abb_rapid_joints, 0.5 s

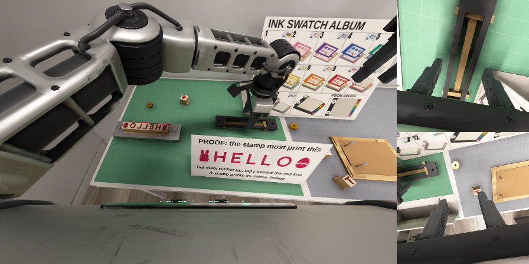R joints 100 78 -74 111 -78 113 -143, 355 -372 241, 0 0 -100, -3 -100 0, 47. L joints 90 -21 -104 60 -83 78 -15, 394 -174 45, 0 0 -100, 100 -8 0, 63. Torso joints 422. Base. Head 0 59. Camera 108 0 419, 52 0 -86, 0 -100 0
T_ROB_R: MoveAbsJ [99.8,78.1,-74.2,110.8,-78.2,112.8,-143.0], vmax, fine, tool0;
T_ROB_R: g_MoveTo 47.3;
T_ROB_L: MoveAbsJ [90.2,-20.7,-104.1,59.5,-82.7,78.1,-15.0], vmax, fine, tool0;
T_ROB_L: g_MoveTo 63.3;
Set_torso [421.6];
Set_base [0.0,0.0,0.0];
Set_head [0.1,58.9];

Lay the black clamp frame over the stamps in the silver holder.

T_ROB_L: MoveAbsJ [88.8,-21.0,-105.2,59.0,-83.5,77.0,-15.1], vmax, fine, tool0;
T_ROB_L: g_MoveTo 59.3;
Set_base [-0.2,0.0,0.0];
